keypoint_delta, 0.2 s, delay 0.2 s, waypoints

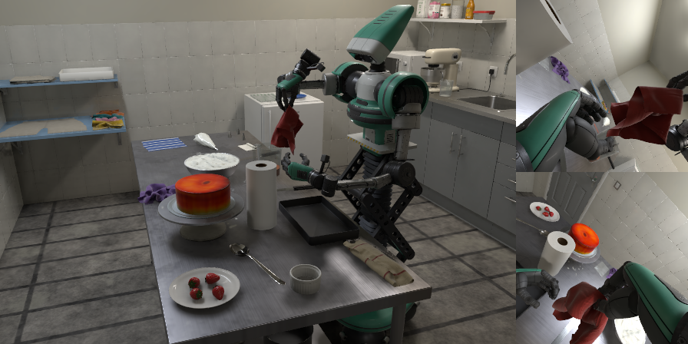R 109 372 1767, -6 100 -3, -87 -7 -49, 0, tips 15 38 125, 21 50 125, 4 48 126, -13 47 122, -28 49 109. L 139 545 1693, -3 -22 98, 100 0 3, 36, tips 15 -21 124, 21 -72 125, 4 -72 125, -13 -73 122, -28 -75 109. Base. Camera 1594, 0 34 94, 100 1 0

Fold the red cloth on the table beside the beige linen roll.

R500500501500501498500501498t502523491i499491496m500493496r500500500l500500500 L497504504495499500504499500t500500500i500501500m500500500r500499500l500500500 B500499500
